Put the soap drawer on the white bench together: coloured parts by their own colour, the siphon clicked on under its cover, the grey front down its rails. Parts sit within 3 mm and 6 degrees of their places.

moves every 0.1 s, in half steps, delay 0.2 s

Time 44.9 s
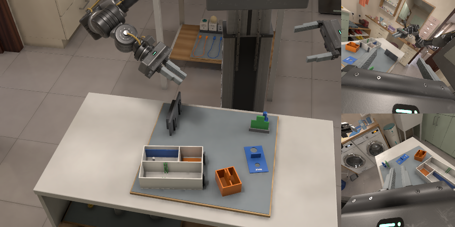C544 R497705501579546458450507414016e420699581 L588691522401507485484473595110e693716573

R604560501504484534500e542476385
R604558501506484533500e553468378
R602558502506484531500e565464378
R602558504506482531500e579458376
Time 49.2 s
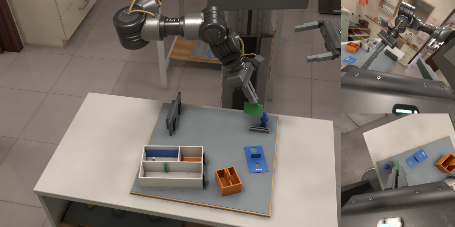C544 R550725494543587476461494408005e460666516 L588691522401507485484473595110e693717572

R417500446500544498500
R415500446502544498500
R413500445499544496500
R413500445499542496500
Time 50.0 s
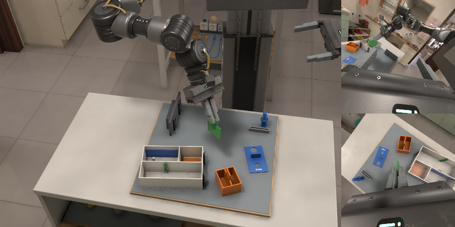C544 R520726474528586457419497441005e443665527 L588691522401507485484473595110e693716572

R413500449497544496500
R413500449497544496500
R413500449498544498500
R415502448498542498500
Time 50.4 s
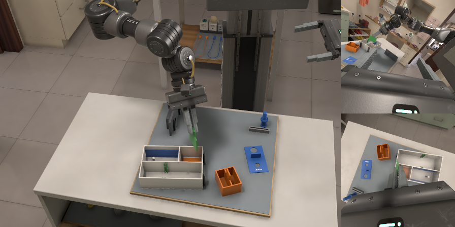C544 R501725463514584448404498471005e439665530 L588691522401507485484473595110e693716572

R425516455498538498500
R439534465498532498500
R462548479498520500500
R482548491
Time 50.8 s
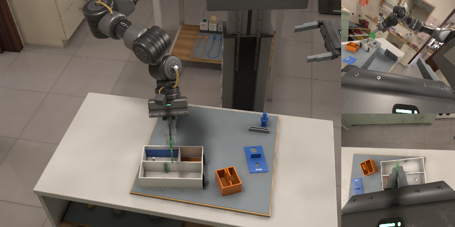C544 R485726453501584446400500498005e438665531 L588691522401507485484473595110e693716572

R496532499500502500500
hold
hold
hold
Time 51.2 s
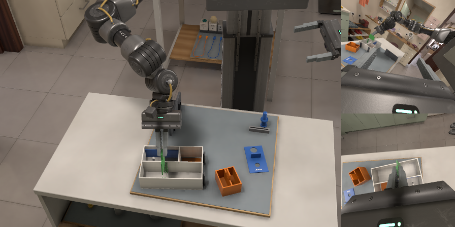C544 R480735450496584445400500507005e438669531 L588691521401507485484473595110e693716572

R500500500
R502500500
R504502497500498500500
R506504499
R502508500
R500510502
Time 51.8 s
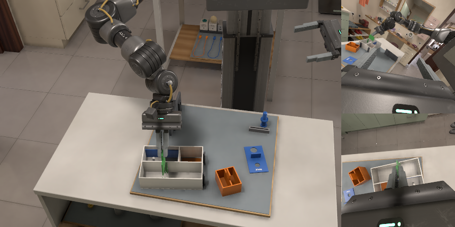C544 R480735450497584445400500507005e438670531 L588691522401507485484473595110e693716572

R499510504
R501508504
R500508500504500499500
R500508498506500501500
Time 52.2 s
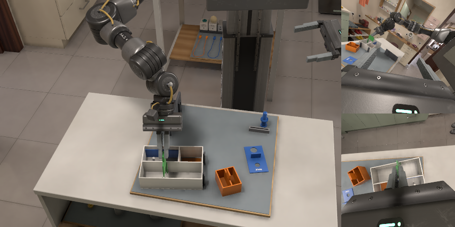C544 R481737450497584445400500506005e439671531 L588691522401507485484473595110e693716572

R501508496508500501500
R501508496508500501500
R501504496510500498500
R501504496
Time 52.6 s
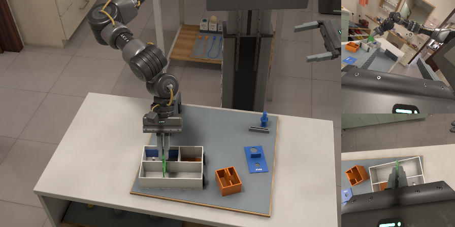C544 R481738450497585448400500506005e440671530 L588691522401507485484473595110e693716572

R500508498
R500510498
R500512500
R500512500
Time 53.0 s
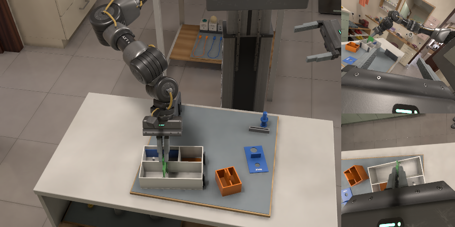C544 R481739449497588452400500506005e442670528 L588691522401507485484473595110e693716572

R500512502
R500512500
R500512500
R500512500
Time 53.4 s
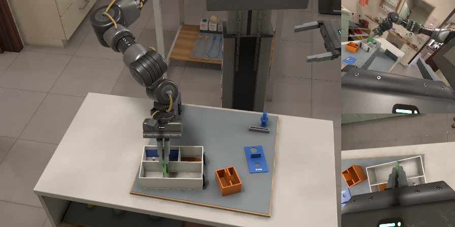C544 R481742449497588452400500506005e442672528 L588691522401507485484473595110e693716572

R500510500
R500510500
R500512500
R500512500
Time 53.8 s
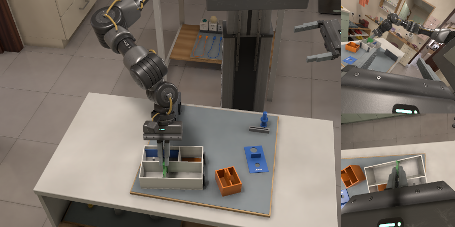C544 R481744449497588452400500506005e442673529 L588691522401507485484473595110e693716572

R500512500
R500512500
R500512500
R500510500
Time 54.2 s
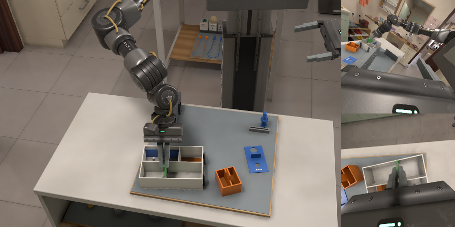C544 R481746449497588452400500506005e443674529 L588691522401507485484473595110e693716572

R500510500
R500510500
R500508500
hold
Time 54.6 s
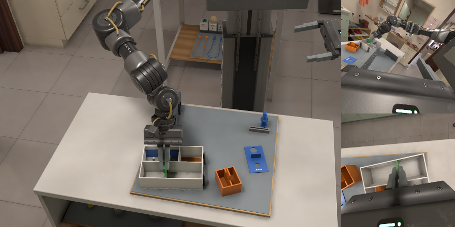C544 R481748449497588452400500506005e443675529 L588691522401507485484473595110e693716572

hold
R500502500502500500514
R500502500502500500513
hold
hold
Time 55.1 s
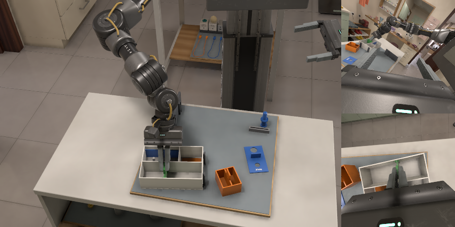C544 R481749449497588452400500506005e443676529 L588691522401507485484473595110e693716572

R500494502
R500476502
R504452501498500500505
R524434500498496500500
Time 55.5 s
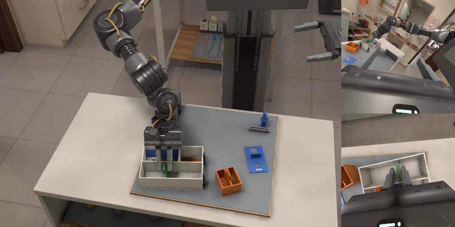C544 R481750449497588453400500506018e443676529 L588691522401507485484473595110e693716572

R551434501498490500500
R586456501496482499500
R610484502494478499500
R620502502494476499500
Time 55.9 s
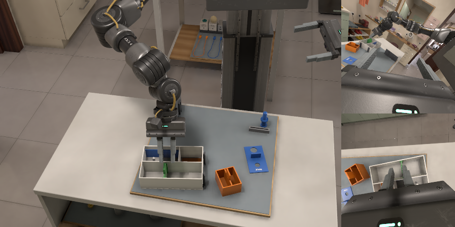C544 R485739450499587451400500503023e444671527 L588691522401507485484473595110e693716572

R622506502494476499500
R618506503494476499500
R611504504494478499500
R588504504494482499500
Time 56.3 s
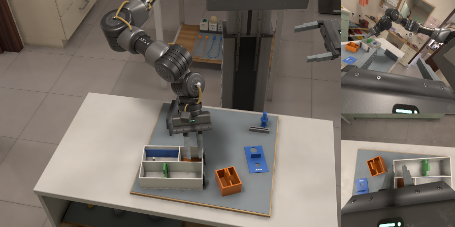C544 R507737450507585448401501488023e452672522 L588691522401507485484473595110e693716572

R564502503496488499500
R533502502498492500500
hold
hold
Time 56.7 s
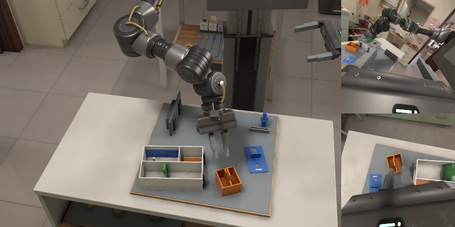C544 R524738451513583446403500476023e461675518 L588691522401507485484473595110e693716572

hold
R504516489
R510534478
R513548471500498500500
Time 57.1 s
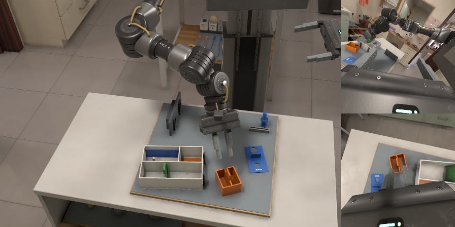C544 R526738451514583446403500474023e462675518 L588691522401507485484473595110e693716572

R511546470
R507542474
R504536479
R504520487
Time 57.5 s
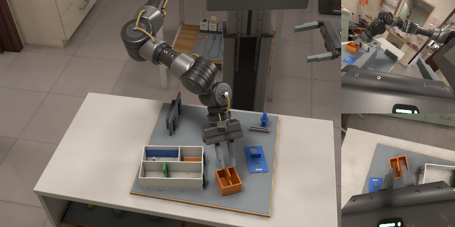C544 R528746446515583447404500474023e466678517 L588691521401507485484473595110e693716572

hold
hold
R500500500500500498477
hold
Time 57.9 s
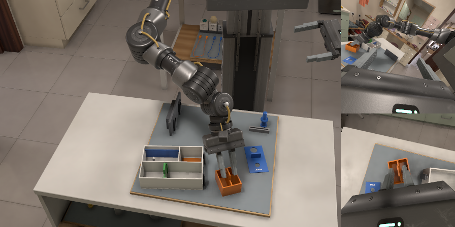C544 R529750443515583447404500474023e469680517 L588691522401507485484473595110e693716572

hold
hold
hold
hold
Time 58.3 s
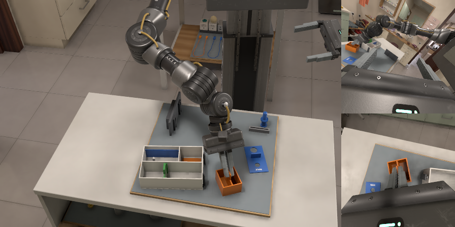C544 R529750443515583447404501474003e469681517 L588691522401507485484473595110e693716572

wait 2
R500476500
R500448500
R500414500
R498396502500498500500
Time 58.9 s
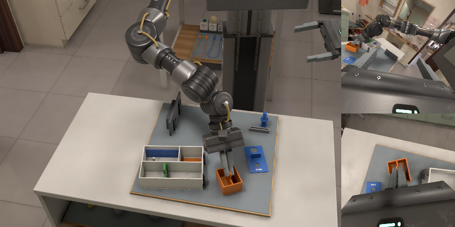C544 R529748443515583446404501474003e468680517 L588691521401507485484473595110e693717572

R488398510498486500500
R477416518498470500500
R461448530496450501500
R454474535494436499500
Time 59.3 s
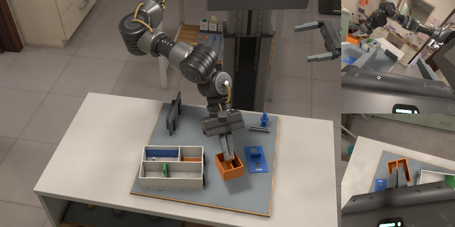C544 R528730444518583447405500469003e465671515 L588691522401507485484473595110e693716572

R447494542494430499500
R447500544494428499500
R447502546494426499500
R446502547494426499500
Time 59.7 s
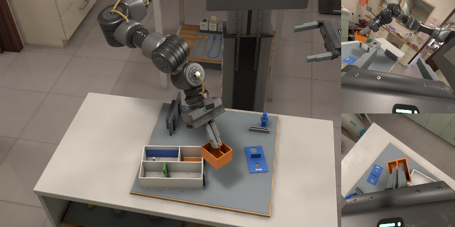C544 R519725450538581455425498434003e450667522 L588691522401507486484473595110e693716572

R444500547494428499500
R444502547494430499500
R449516542494436499500
R457530534494444499500
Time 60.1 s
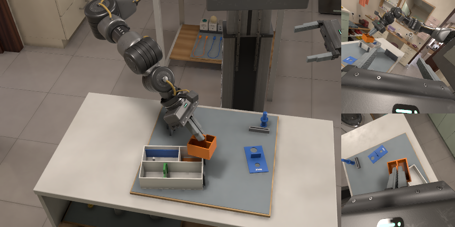C544 R509725459555579474463495407003e439665529 L588691522401507485484473595110e693716572

R472544523496464501500
R488544510
R497532505
hold
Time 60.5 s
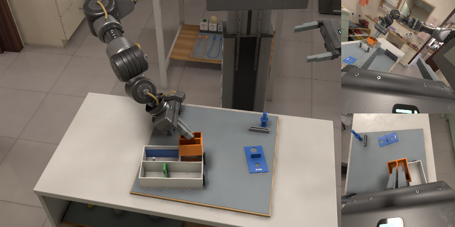C544 R501731465561578490494492401003e438663530 L588691522401507485484473595110e693716572

hold
hold
R500502500
R500504500502502498500
R498508500
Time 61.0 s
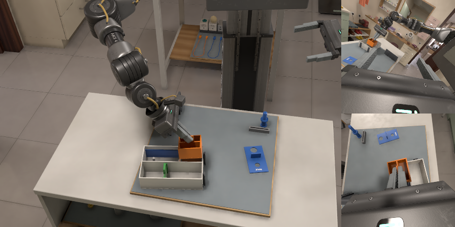C544 R501734465561579490494492401003e438665530 L588691522401507485484473595110e693716572

R498508502500502500500
R498508502
R497506505500502500500
R497506505502500500500
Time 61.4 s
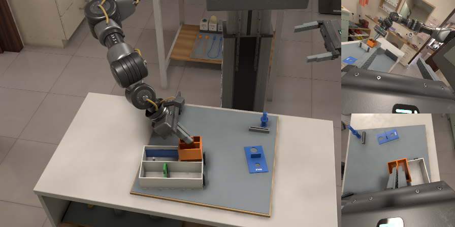C544 R501735465561578490493492401003e438666530 L588691522401507485484473595110e693716572

R498506502505500503500
R502508500507500505500
R504508497510500508500
R503508495510500508500
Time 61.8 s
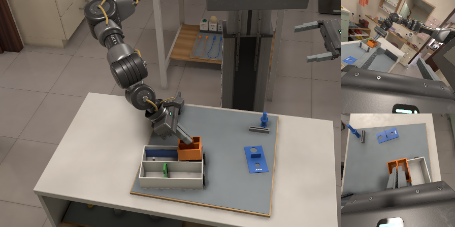C544 R501736466561578490493492401003e438667530 L588691522401507485484473595110e693716572

R503504495510500508500
R503506495507500505500
R502510498
R500512500
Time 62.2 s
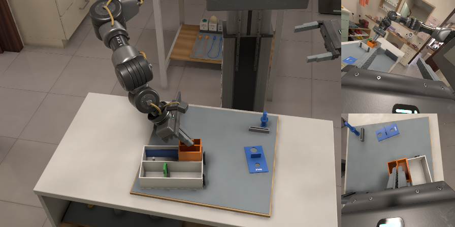C544 R501738465557582495493499400003e443665526 L588691521401507485484473595110e693716572

R500512500
R500512500
R500512500
R500512500
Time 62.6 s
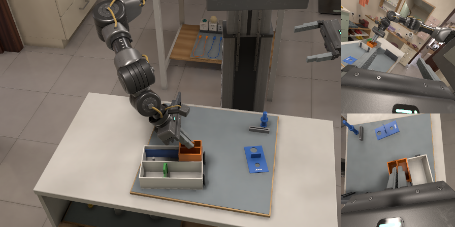C544 R501740465556583496493500400003e445666525 L588691522401507485484473595110e693716572

R500512500
R500510500
R500512500
R500512500
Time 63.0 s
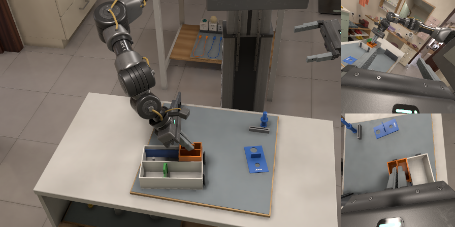C544 R501742465556583496493500400003e445667525 L588691522401507485484473595110e693716572

R502512500
R500510500
R500512502
R498512502
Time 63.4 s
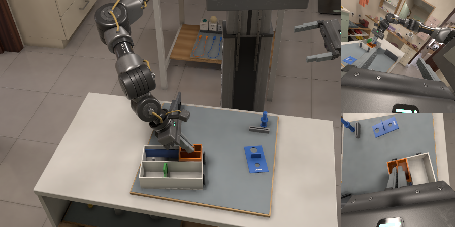C544 R501745465556583496493500400003e446668525 L588691522401507485484473595110e693716572

R500512500
R500512500
R500512500
R500510500
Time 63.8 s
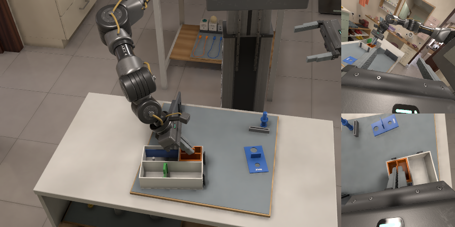C544 R501747465556583496493500400003e447669525 L588691522401507485484473595110e693716572

R500506500
R500504500
hold
hold
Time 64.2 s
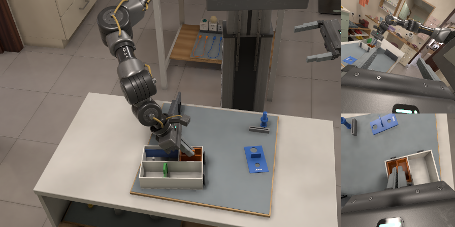C544 R502749465556583496493500400003e447670525 L588691522401507485484473595110e693716572

R500502500500500500515 L519502494
R500498500 L543504488
R500478500 L570506483
R504452501502502500520 L588506480
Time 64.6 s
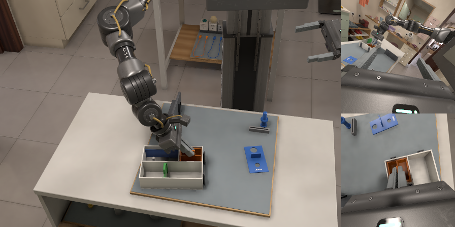C544 R501749465556583496493500400005e447670525 L590691521401507485484473595110e694716573

R516430511500508502500 L598506478
R533430526500514502500 L594506479
R559454546500524502500 L574506482
R578482561502532502500 L550504487
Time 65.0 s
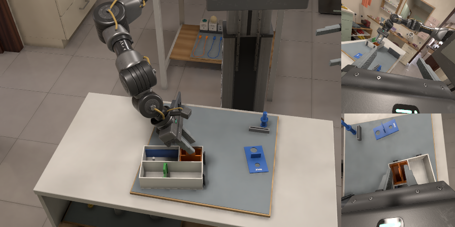C544 R502742465556583496491501400032e445667525 L604693518401507485484473595110e703708580

R590502571505538503500 L527502491
R595504572503540504500e501526506
R595506572503540504500e517524493
R595506572502540502500e535522479
